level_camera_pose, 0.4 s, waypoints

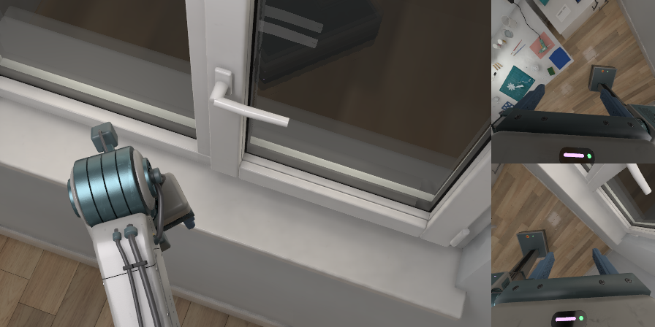R -87 848 266, 12 99 8, 88 -14 45, 75. L -1173 837 -236, 0 100 0, 90 0 44, 110. Camera 2442, 3 92 40, 100 -3 0
R478712316512599508588486545075 L207709191500600500590500544110

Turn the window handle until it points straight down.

R486722330547581535571442541075
